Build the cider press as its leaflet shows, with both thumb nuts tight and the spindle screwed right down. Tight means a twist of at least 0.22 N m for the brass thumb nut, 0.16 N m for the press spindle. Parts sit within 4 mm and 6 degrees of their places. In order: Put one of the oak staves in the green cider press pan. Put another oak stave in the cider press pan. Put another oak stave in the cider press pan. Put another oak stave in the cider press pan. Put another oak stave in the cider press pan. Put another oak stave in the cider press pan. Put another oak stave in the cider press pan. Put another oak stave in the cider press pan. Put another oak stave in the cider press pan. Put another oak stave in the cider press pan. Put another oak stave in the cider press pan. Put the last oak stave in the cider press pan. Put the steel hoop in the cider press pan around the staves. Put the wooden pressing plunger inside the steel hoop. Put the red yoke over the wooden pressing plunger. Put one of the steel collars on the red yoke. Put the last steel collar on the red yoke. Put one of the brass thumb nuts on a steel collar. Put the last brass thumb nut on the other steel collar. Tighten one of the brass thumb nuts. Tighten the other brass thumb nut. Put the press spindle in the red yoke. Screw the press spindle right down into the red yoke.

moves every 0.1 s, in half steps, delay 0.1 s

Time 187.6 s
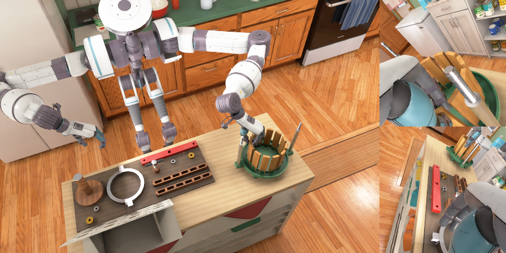C551 R371760441500600500600500501060t521518653i530598655m506598654e252717500 L558769445504600500403504524008t521457653i530429655m506428655e576714557

Lt500500499i500499500m500498500
Lt500501500i500499500m500498500
Lt500505500i500494500m500495500
hold
Lt500503500
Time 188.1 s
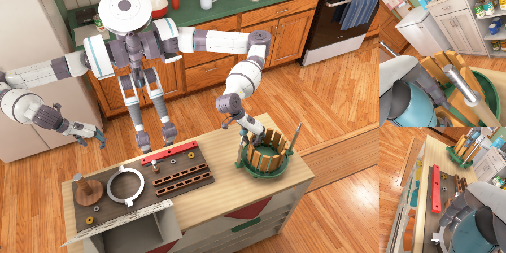C551 R371760441500600500600500501060t521518653i530598655m506598654e252717500 L558770445504600501403503524014t521460653i530426655m506425655e576715557

Li500499500
L500498500t500501500i500498500m500498500
L498494501t500503500i500497500m500496500
L498472499e498482499
L497440497500502500500e498470499
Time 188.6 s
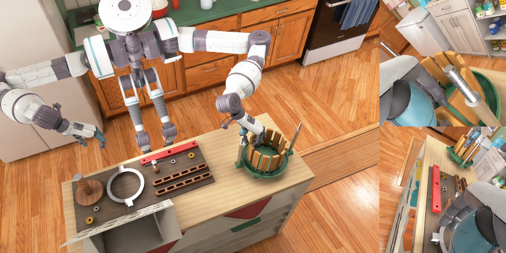C551 R371760441500600500600500501060t521518653i530598655m506598654e252717500 L558769445504600501403503524023t521463653i530421655m506421655e576715557

L491402492499512498500e499460504
L481382493501526496500e498460507
L461360482500538494500e494448502
L436374475502544491500e489450484
L408408464502546491500e483460463
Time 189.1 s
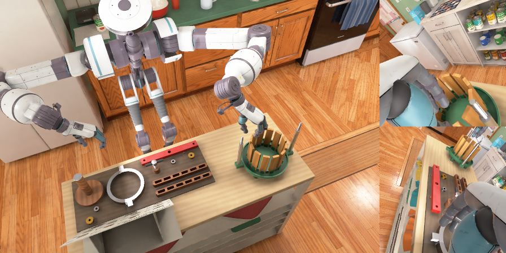C551 R371759441500600500600500501060t521518653i530598655m506598654e252716500 L554745443506600500408506539027t521466653i530419655m505418655e575705558

L388434452502546491500e479464450
L373462444502542493500e471470429
L368482441501538496500e467476422
L368512443501538496500e467492422
L373536446500542494500e468504428
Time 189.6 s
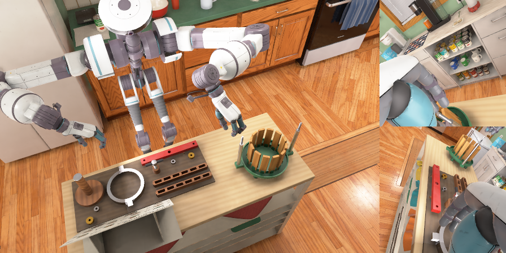C551 R371760441500600500600500501060t521518653i530598655m506598654e252716500 L527730431513599498430511570027t521466653i530419655m505418655e569696543

L390568453500544494500e477522442
L416596464500544494500e492538467
L448608480501538496500e505548488
L476594490499530498500
L495564497499518498500
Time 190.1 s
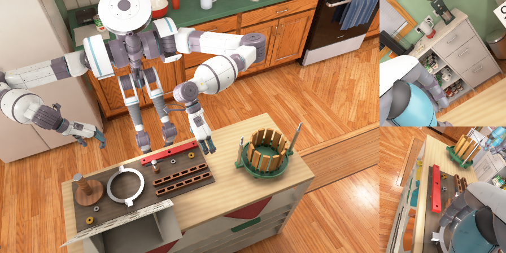C551 R370760441500600500600500501060t521518653i530598655m506598654e252716500 L502747421518598494460513591027t521466653i530419655m506418655e564701530

L501534502498508501500
hold
hold
hold
hold
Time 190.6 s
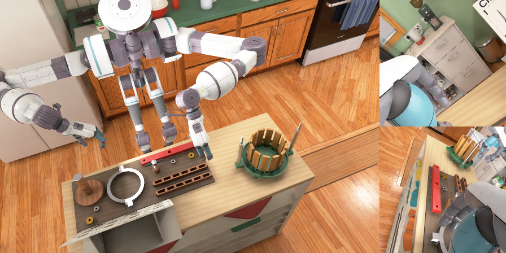C551 R371760441500600500600500501060t521518653i530598655m506598654e252716500 L501755420518598491467514593027t521466653i530419655m506418655e565706532

hold
L502500499
L504500501
hold
hold
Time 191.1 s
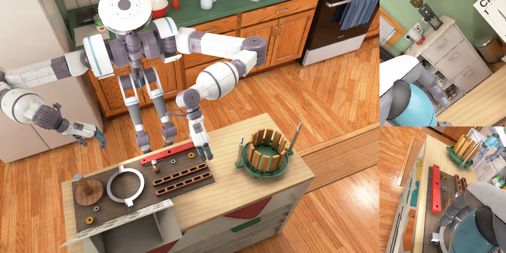C551 R371760441500600500600500501060t521518653i530598655m506598654e252716500 L501755420518598491467514593027t521466653i530419655m506418655e565706532

hold
hold
Lt500505501i499493501m500505497
Lt500519503i497477503m501519482
Lt501534502i495466501m502528459
Lt501538499i493461497m503522451
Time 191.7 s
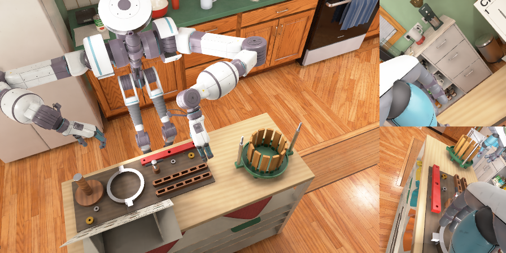C551 R371760441500600500600500501060t521518653i530598655m506598654e252716500 L502755421518598491467514593038t521476656i528404658m506431644e566706532

Lt501530496i495473495m502509462
Lt500518496m501501481
Lm500501493
Lt500503499m500499495
Lm500499496
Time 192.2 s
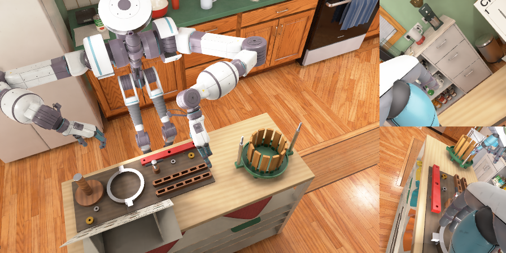C551 R371760441500600500600500501060t521518653i530598655m506598654e252716500 L502755421518598491467514593084t522513652i522371653m508447597e566706532

Rt500496501i499505501m500494498 Lm500498497
Rt500487502i497514502m500479486
Rt500477501i494525500m501463465
Rt500475498i493524497m502463449
Rt500481497i495516496m502480457
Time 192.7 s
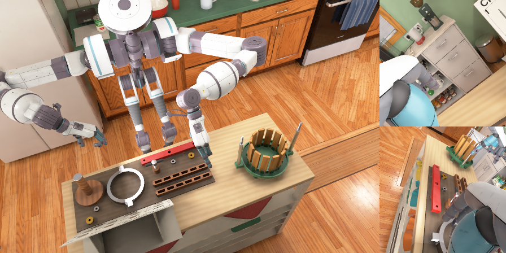C551 R371760441500600500600500501073t521500655i525619656m507568630e252716500 L502755421518598491467514593085t522514652i522371653m508445593e566706532

Rm501493474
Rm501498490
Rm500499496
Rt500504501i499499500 Lt500497501i500501500
R506504498498498499500t500508501i499496500m500500499 L481504491501508498500t500492501i500504501
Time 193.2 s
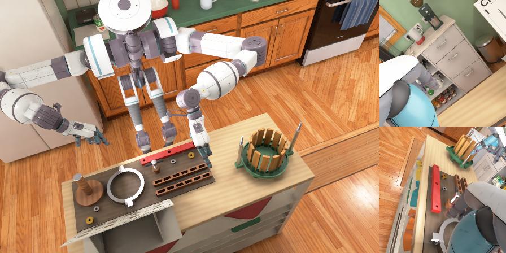C551 R371760441500600500600500501083t521487652i522625654m508554594e252716500 L502755421518598491467514593085t522514652i522371653m508445593e566706532

R517508495496496499500t500510501i499493500 L454510478501520496500t499488501i499506501e486498473
R529514492493494498500t500511500i500493499 L420514461500534494500t499487500i499506500e474498454
R535516485491490498500t500511500i500494499 L394516450502544493500t499489500i499506499e463500438
R542518486489488497500t500511500i500494499 L376516447502550491500t500489500i500505498e454500428
R548522486489488497500t500511500i500492500 L372518448502552491500t500489500i500504498e452506429
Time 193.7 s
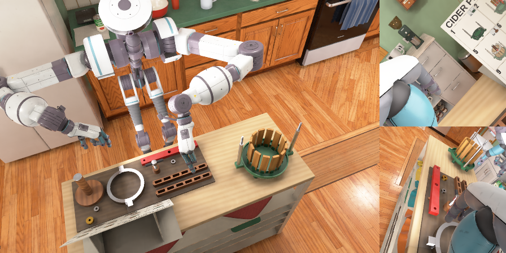C551 R377762439501600495600500507061t521502653i521613655m508554593e254722495 L485757413520597488492514599062t521497653i521385656m508445593e560706523

R552524487487488498500t500511500i500490500e530560454 L373518450500554492500t500489500i500504499e449506432
R554526484485486498500t500511500i500489500 L373520450500554494500t500489500i500507500e444506431
R550534485484484496500t500511500i500489500 L373524450500554494500t500489500i500510500e437508429
R545540489484484496500t500510500i500489500 L372522448500552494500t500491500i500511500e433510430
R535548492484484496500t500509500i501489500 L372520448500552494500t500491500i500511500e425508428
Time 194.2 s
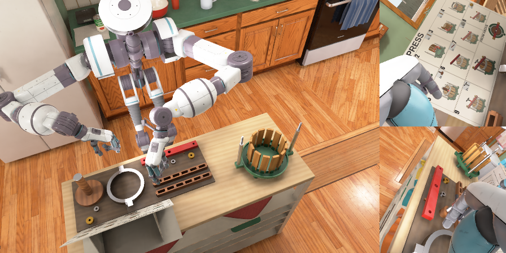C551 R389770435504599484598499519037t521519653i521598655m508554593e262736483 L453763400521596480538511592040t521481653i521396655m508445593e546706505

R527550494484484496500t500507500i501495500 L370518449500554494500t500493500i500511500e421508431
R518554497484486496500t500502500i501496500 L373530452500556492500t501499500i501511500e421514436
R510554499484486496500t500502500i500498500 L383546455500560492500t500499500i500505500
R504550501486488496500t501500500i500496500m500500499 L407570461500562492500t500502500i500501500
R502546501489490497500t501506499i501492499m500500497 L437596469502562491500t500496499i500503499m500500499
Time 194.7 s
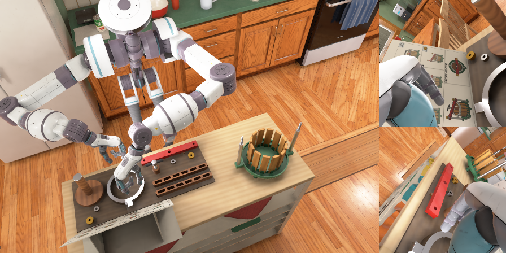C551 R395783433510595472595500532025t521526653i522589655m508554593e265743482 L421770387517595472577505564027t521475653i522410655m508445593e525709488

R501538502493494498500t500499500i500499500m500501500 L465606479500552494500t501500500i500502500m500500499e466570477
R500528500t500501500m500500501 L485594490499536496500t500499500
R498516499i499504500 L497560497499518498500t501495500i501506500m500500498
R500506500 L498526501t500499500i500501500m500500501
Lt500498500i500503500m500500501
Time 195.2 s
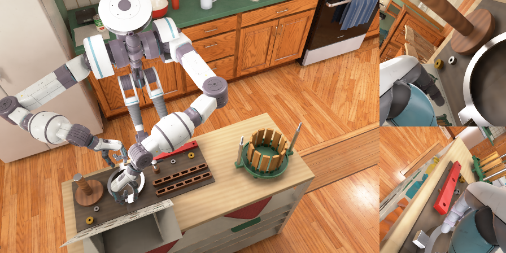C551 R395790433512594468594500535023t522528653i522588655m508554593e264744484 L414791383512594468593500536021t522471653i523414655m509446591e517723482

Lt499502500i499497500
hold
R499494504 L501496504i500498500
R500474523500498500500 L502472522
R500456542 L502452541
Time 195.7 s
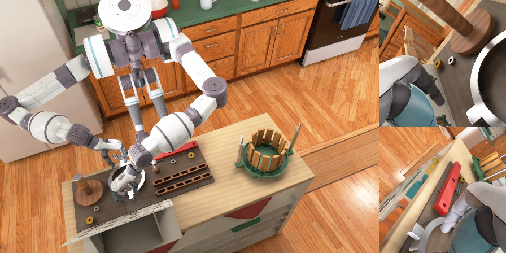C551 R395789434512594468594500535023t522528653i522588654m508554593e264744484 L414791384512594468593500536024t521472653i522412655m509446593e517724482

R501462546 L501458546e528468517
R499488540 L501488537e520484513
R499524519 L500528521e507508504
R501544504 L502550506e505524503
R501536496 L501540498e500520500
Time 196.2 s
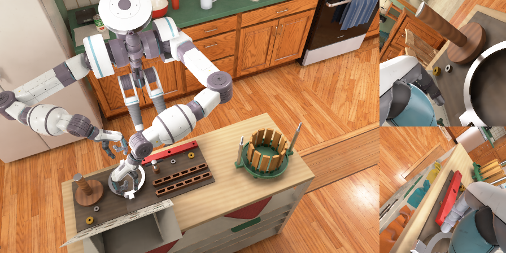C551 R395786442512594468593500536023t522528653i522588654m508554593e261739486 L414787393512594468593500536024t521472653i522412655m509446593e522719485

R502514499500498500500 L502516499e500508500
hold
L499498504500498500500
L500500500
hold
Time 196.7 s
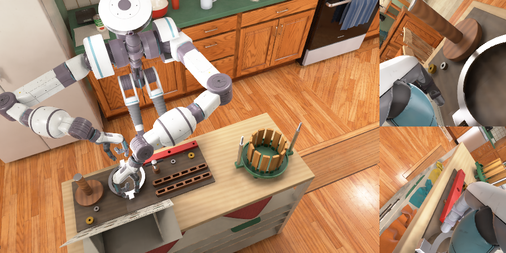C551 R395789442512594468593500537023t522528653i522588654m508554593e261740486 L414791393512594468593500536024t521472653i522412655m509446593e522722485

hold
hold
L500498500
L498498501
hold
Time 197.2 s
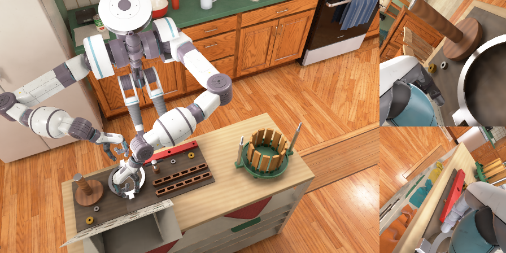C551 R395789442512594468593500537023t522528653i522588654m508554593e261740486 L414791393512594468593500537024t521472653i522412655m509446593e522722485

hold
hold
R498526499 L501522498
R496550499 L503544497
R496560499 L503556497
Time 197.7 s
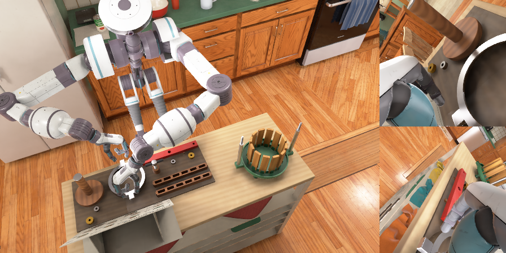C551 R395793442512594468593500537023t522528653i522588654m508554593e261740487 L414793392512594468593500537024t521472653i522412655m509446593e522723485

R498548499t500502500i500499500 L499544498t500499500i500501500e498520501
R499532498t499505500i500496500 L498528501t500495500i500504500
R501516502 L499514502
Ri500496500 Lt500499500i500501500
Rt500503499i500497499m500500499 Lt500497499i500504499m500500499
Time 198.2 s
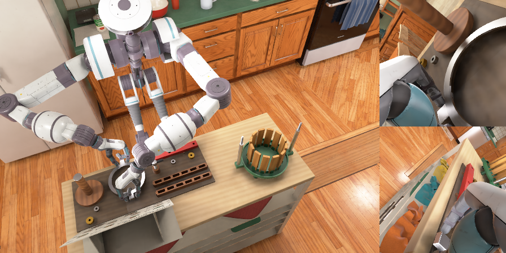C551 R395802442512594468593500537017t521532653i522585655m508554593e261743487 L414801392512594468593500537018t521468653i523415655m509446593e521728484

Rt501500500i500499500m500501500 Lt500501500i500501500m500500501
Rt500503500i500497500m500500501 Lt500497500i500504500m500500501
Ri500498501m500500501 Lt500498501m500500501
Rt500503500i501496500 Li500504500
Rt500503500i501496500 Lt500497500i501504500
Rt500503500i501495500 Lt500495500i501504500
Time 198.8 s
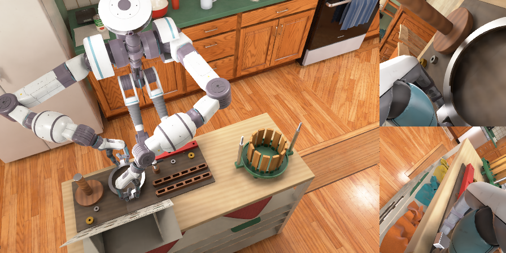C551 R395801442512594468593500537012t521536653i523581655m509554593e261743488 L414801392512594468593500537014t522466653i523419655m509446593e521728484

Rt500503500i500499500 Li501504500
Rt500499500 Lt500496500i500499500
Rt500505499i500493498m500500498 Lt500497499i500503499m500500499
Rt501512497i502486496m500499496 Lt501491497i501510497m500500496
Rt502517495i503482495 Lt501485495i502517495
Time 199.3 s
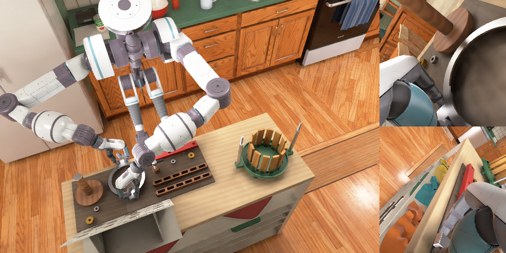C551 R395801442512594468593500537008t521538653i523578655m509554592e261743487 L414801392512594468593500537009t522462653i524421655m509446593e521728484

Ri503484495m500500496 Lt501484495i502517495m500500496
Rt501517495i502484495m500500496 Lm500500496
Rm500500496 Li503516495m500500496
Rm500500496 Lm500500496
Rm500500496 Lm500500496
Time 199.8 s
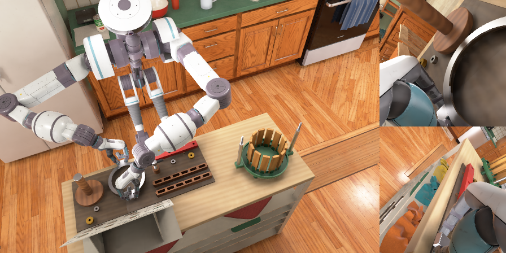C551 R395802442512594468593500537006t521539653i523577654m509554586e261743488 L414802392512594468593500537007t522461653i524423654m509445586e521728484

L500498500
R499490498m500500496 L500490500m500500496
R501478498 L498480501
R499456498 L498456501m500500497
R500434500m500501498 L501434502m500499497e504460501
